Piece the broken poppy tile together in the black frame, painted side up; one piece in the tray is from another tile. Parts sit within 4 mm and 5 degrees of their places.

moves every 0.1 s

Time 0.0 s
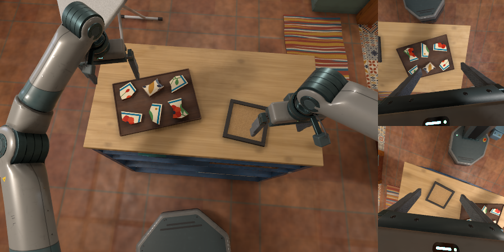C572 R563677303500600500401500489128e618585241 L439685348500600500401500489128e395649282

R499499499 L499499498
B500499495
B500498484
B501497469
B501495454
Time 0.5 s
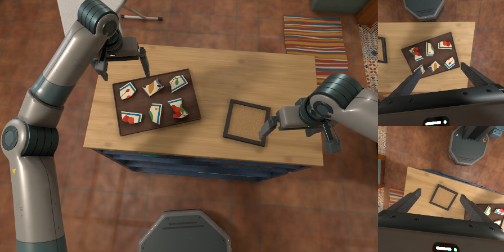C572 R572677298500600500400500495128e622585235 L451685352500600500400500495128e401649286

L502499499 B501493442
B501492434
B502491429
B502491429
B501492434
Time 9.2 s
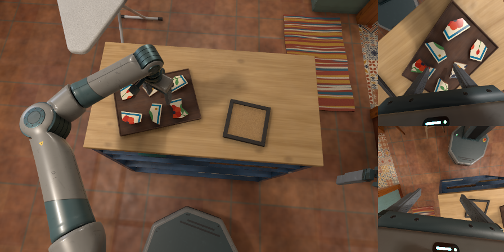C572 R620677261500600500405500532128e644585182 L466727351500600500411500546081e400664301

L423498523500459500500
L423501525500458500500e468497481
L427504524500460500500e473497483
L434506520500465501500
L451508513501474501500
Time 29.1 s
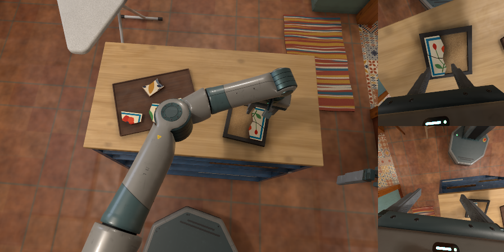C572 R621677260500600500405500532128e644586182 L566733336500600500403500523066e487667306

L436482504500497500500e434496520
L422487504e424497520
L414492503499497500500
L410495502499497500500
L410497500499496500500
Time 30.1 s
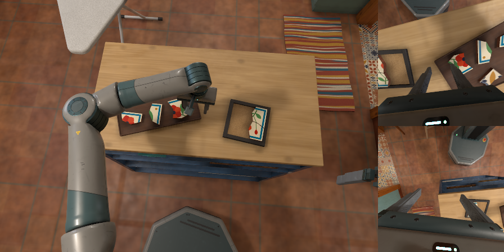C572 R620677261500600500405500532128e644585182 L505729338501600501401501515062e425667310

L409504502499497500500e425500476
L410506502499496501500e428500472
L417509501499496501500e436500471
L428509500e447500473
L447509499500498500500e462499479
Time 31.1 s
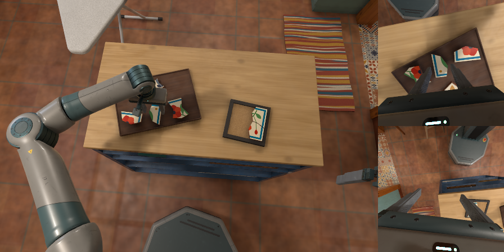C572 R620677261500600500405500532128e644585182 L463735339501600500400501509062e390667295

hold
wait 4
L501499499
L502499499
hold
hold
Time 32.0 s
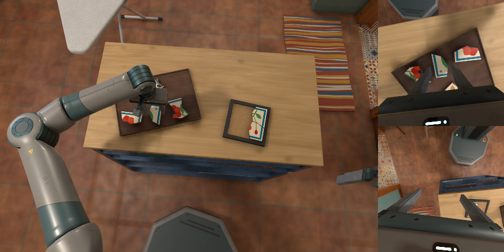C572 R620677261500600500405500532128e644585182 L463735339501600500400501509062e390667295

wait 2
L500502499
L500506499
L499510499
L499511499
L499511499
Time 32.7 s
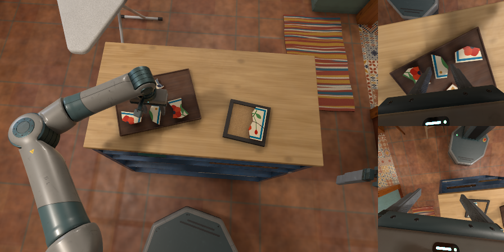C572 R620677261500600500405500532128e644585182 L463738339500600500400500509062e390669295

L500509499
L500507499
L500504499500500500483
hold
L500501499
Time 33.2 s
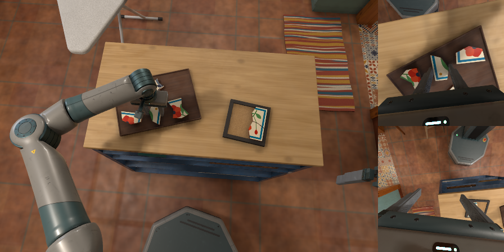C572 R620677261500600500405500532128e644585182 L463740339501600500400501509049e390670295

hold
L500499499
L499495499500500500494
L500488499
L503480499500498500500
L510474499500495500500
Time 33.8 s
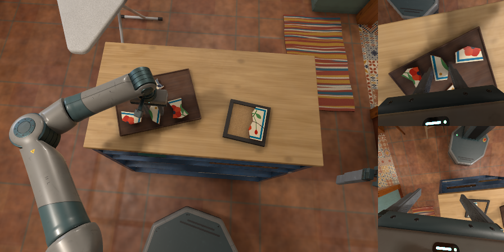C572 R620677261500600500405500532128e644585182 L464737339500600500400500508049e390669295

L527471499500488500500
L544472499500481500500
L563477500500473500500
L576484501500467500500e566498531
L583492501500463500500
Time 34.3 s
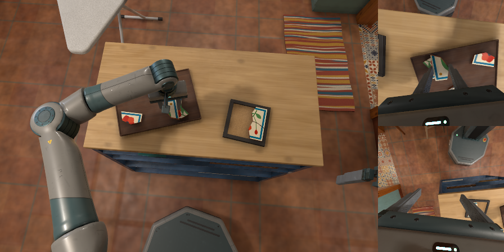C572 R620677261500600500405500532128e644585182 L484729339500600500403500478049e404667303

L586496501500462500500
L586497502501461500500
L585498503501461500500
L585498503501461499500e584502512
L585500502501461499500e585500507
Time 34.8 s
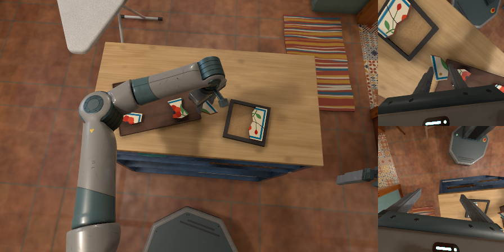C572 R620677261500600500405500532128e644585182 L514728341499600499423499436049e435668312

L585501501501461499500
L583503501501462499500
L577507500501465499500
L567510500502469499500
L549512499502477499500
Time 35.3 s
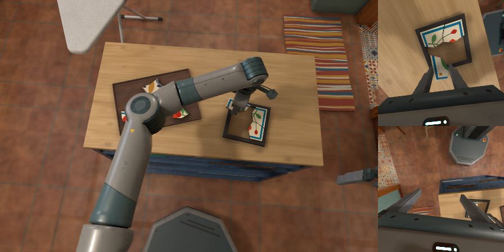C572 R621677260500600500405500532128e644585182 L546730342500600499463499407049e467669311

L531512500501484499500
L515510500
L505507501
hold
hold
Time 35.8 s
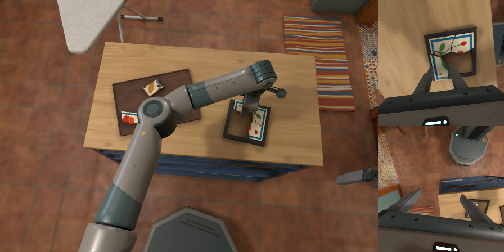C572 R620677261500600500405500532128e644585182 L554734342501600500477500403049e475671309

hold
hold
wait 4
L497499499
hold
hold
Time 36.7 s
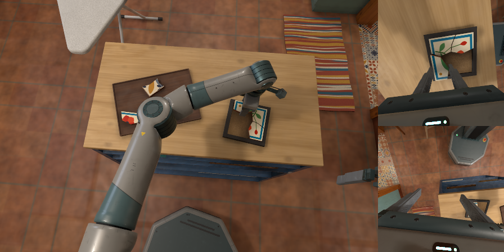C572 R621677260500600500405500532128e644585182 L554735342501600500477500403049e475671309

hold
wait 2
L498500499
L498502498
L497505498
L498506498
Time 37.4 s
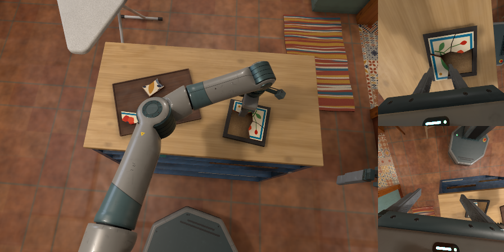C572 R621677260500600500405500532128e644585182 L553736342501600500477500403049e475672309

L499506498
L500505498
L500505498
L500505499
L499505499
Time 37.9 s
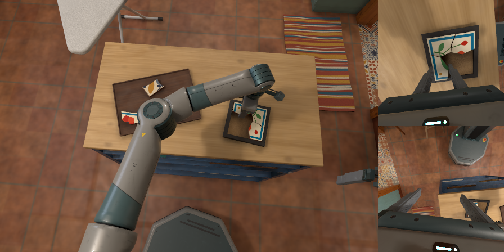C572 R621677260500600500405500532128e644585182 L554738342500600500477500403049e475673308

L498504500
L497503501e503499500
L497502502
L497501501
hold
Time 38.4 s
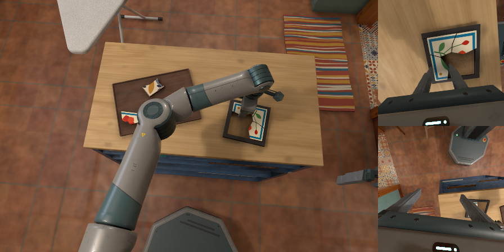C572 R621677260500600500405500532128e644585182 L554740342501600500476500403049e475673308

hold
L497500500500500501500
L498499499500500500500
hold
hold
hold
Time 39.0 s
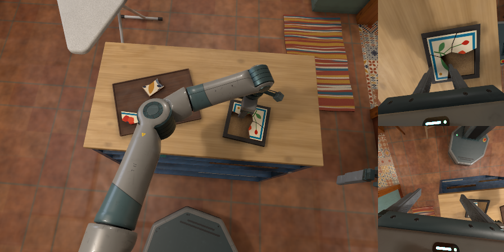C572 R621677261500600500405500532128e644585182 L554740342501600500476500403049e474673309

hold
hold
L498500499500500501514
L498500499500500501506
hold
hold
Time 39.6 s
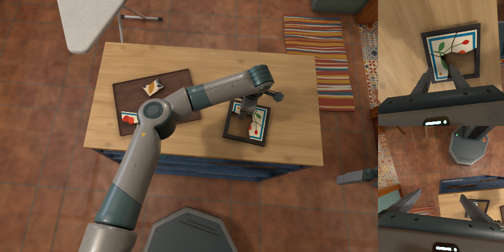C572 R621677261500600500405500532128e644585182 L553740342500600500476500403055e475673308

L499496499
L499491500
L497485500
L494481500
L485478499500499500507
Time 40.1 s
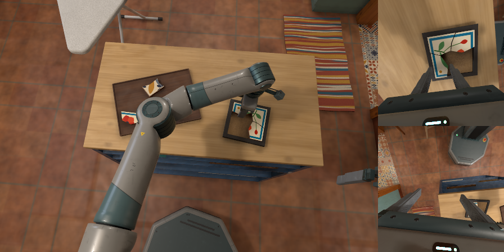C572 R621677260500600500405500532128e644585182 L553736342500600500476500403055e474672309

L470477498
L453478496500498500500
L435483496e436497510
L423489494500498500500
L417493492499498500500
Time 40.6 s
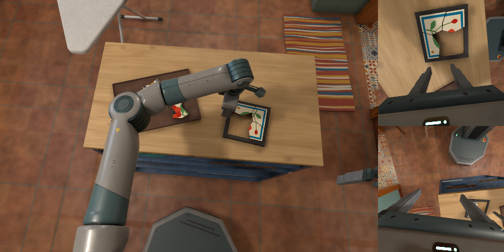C572 R621677261500600500405500532128e644585182 L532729341500600501478501402062e455670312

L414496490499497500500
L414498491
L414499492499497500500e420501488
L414501492e423499484
L414501492499497501500e423498479
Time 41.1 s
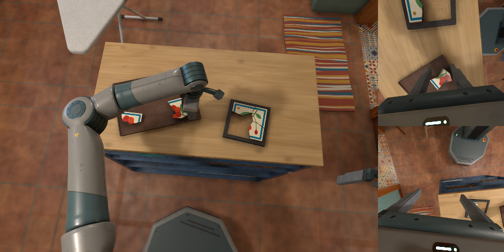C572 R620677260500600500405500532128e644585182 L500729338501600501482501402062e423671309

L415500492e428497476
L416498492499497501500e429494472
L416499492
L416501491499497500500
L417503492
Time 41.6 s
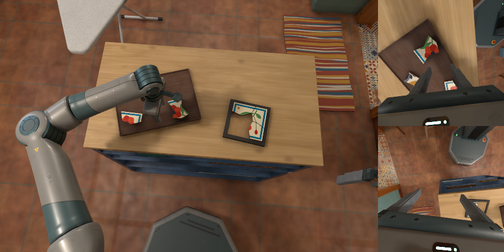C572 R620677261500600500405500532128e644585182 L467729335500600500485500401062e394669297

L420506493500497500500
L426509494
L438511494500498501500
L455511495
L473510497
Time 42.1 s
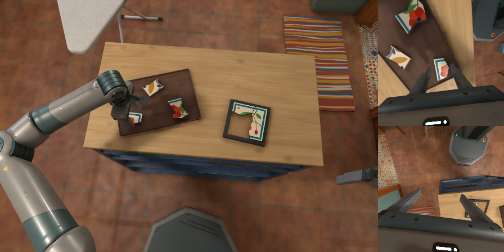C572 R620677261500600500405500532128e644585182 L443732333500600500488500401062e374667282

L486508498
hold
hold
hold
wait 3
L501499499
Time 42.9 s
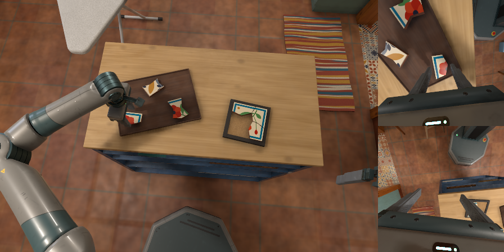C572 R620677261500600500405500532128e644585182 L439735332500600500488500401062e372668280

L502499499
hold
hold
hold
L500503499
L500506499
